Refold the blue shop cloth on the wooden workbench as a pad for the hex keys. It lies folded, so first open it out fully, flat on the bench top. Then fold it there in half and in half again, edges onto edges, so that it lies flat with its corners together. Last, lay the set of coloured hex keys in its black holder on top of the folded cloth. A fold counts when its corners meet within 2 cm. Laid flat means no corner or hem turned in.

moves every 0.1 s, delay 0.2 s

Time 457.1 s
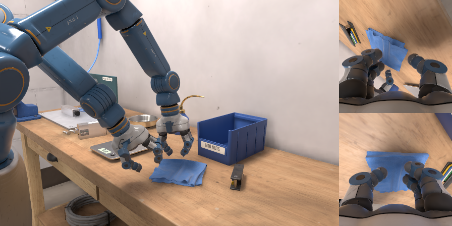C513 R505586463516599496595483475029t500474616i515525618m485526618e457474433 L485584435551583522414550513046t500535616i515467617m485466617e393495425

R499507500 L514503506512511507500
R499508500 L511505505509508505500
R500507500 L506508503505504502500
R500506500 L503509501
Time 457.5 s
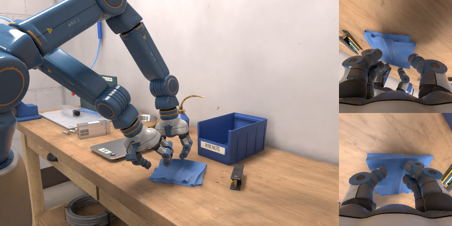C513 R505590463516599496595483474029t500474616i515525618m485526618e458476435 L491586438547584528413537533046t500535616i515467617m485466617e398503422

R500506500 L501510500
R500505499 L500508500
L500504500
hold
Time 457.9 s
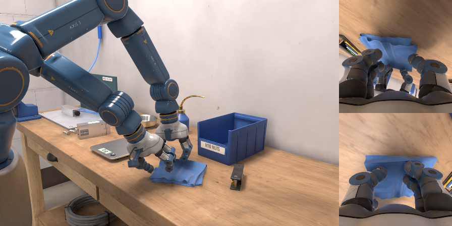C513 R505592463516599496595483474029t500474616i515525618m485526618e459478436 L492590438547584529414537535046t500535616i515467617m485466617e399507421

hold
R500501500
R500503500
R500504500 L500502500
R500504500 L500503500
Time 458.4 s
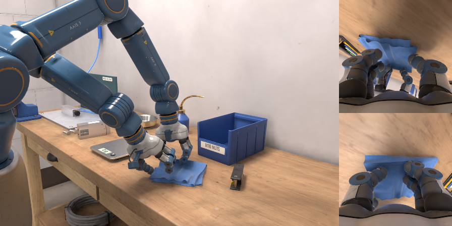C513 R505593463516599496595483475029t500474616i515525618m485526618e459478436 L492590438547583529414537535046t500535616i515467617m485466617e399507421

L500504499
Rt500499500 L500504499
L500505500
L500504500
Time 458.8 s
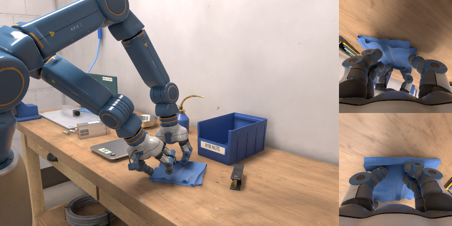C513 R505594463516599496595483474029t500474616i515525618m485526618e459479436 L492592438547583529414537535046t500535616i515467617m485466617e399508421

hold
hold
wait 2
L500500500
hold
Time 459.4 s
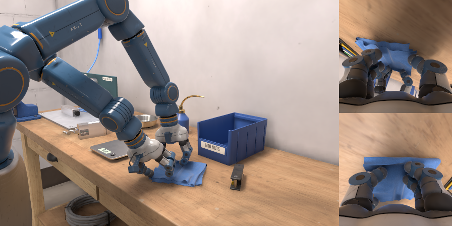C513 R505594463516599496595483474030t500473616i515525618m485526618e459479436 L492593438547583529414537535045t500535616i515467617m485466617e399509421

hold
R500501500
L500501499t500501499
R500501499
L500500498
Rt500499501 L499500497t500501500
L500500497
L500500498
Lt500501501
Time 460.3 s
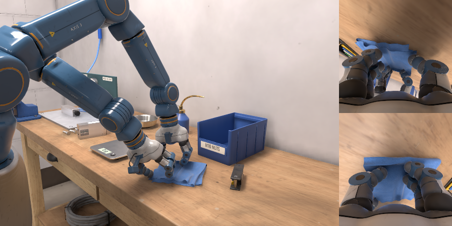C513 R505595463516599496595483474030t500473616i515525618m485526618e459479436 L492593437547583529414537535046t500535615i515467617m485466617e399509421

Rt500498501
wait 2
L501501499
Rt500498500 L502501498
L502500498
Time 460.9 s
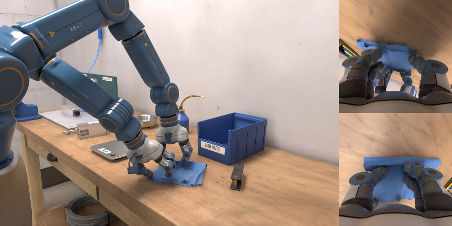C513 R505594463516599496595483474030t500473616i515525618m485526618e459479436 L492593437547583529414537535046t500535616i515467617m485466617e400509420

L502501498
L502501498
L502501498
hold
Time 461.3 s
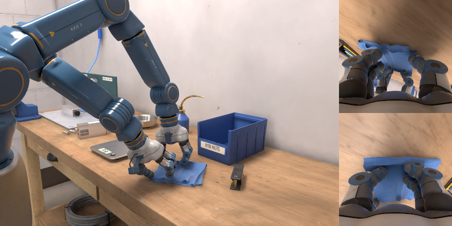C513 R505595463516599496595483474030t500473616i515525618m485526618e459479436 L493593436547583529414536535046t500535616i515467617m485466617e400509420

Lt500500501
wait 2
R500501500
hold
Lt500501499
Rt500499501
hold
L500500500
Rt500498501 L500497500
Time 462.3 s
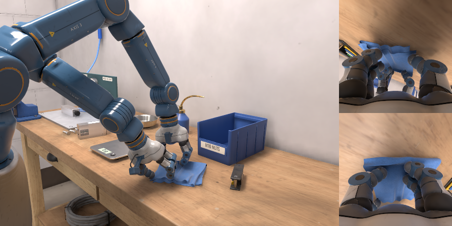C513 R505595463516599496595483474030t500473616i515525618m485526618e459479436 L493593436547583529414536535046t500535616i515467617m485466617e400509419

R500501500500500499500 L501494501
L501491503
L501490504
L501493503
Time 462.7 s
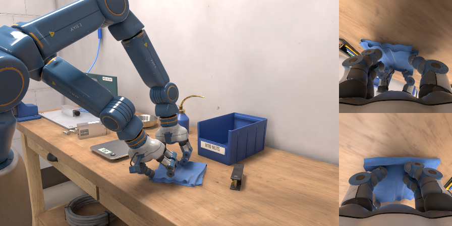C513 R505594463517599496595483474030t500473616i515525618m485526618e459479436 L493591436547583529414537535046t500535615i515467617m485466617e400508420

hold
hold
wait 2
Le499503503
Le498506506
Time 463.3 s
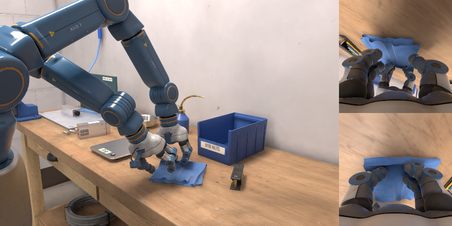C513 R505594463517599496595483474030t500473616i515525618m485526618e459479436 L493589437547583529414537535046t500535615i515467617m485466617e399508421

R500499500 L500500499e497507507
R500492500 L501500497e500504502
R499487498498500500500 L502499494
R496488494495500499500t500500499 L502499492501501500500
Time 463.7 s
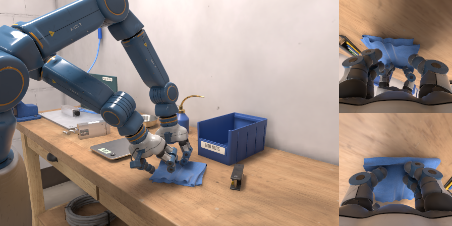C513 R505594463517599496595483474031t500472616i515525618m485526618e458478436 L493589437547584529414537535046t500535615i515467617m485466617e398510422

R492492490491499498500e488496506 L502499492
R489496486487499498500t500501500e484500510 L502500494
R489498484485499498500t500501500 L502501495
R488498484485498498500 L501501496
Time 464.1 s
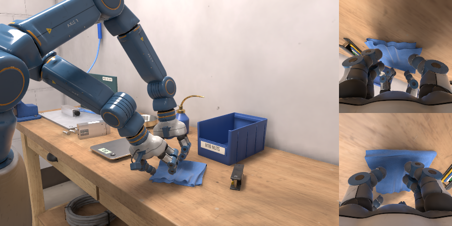C513 R502589460518597486595479477031t500472616i515525618m485526618e453476438 L494589434547583529414536536046t500535615i515467617m485466617e400509421

R488498484484498498500 L500501497
R488498483484499497500 L500502498
R489499486486499497500 L500502499
R492502490490499498500 L500502499
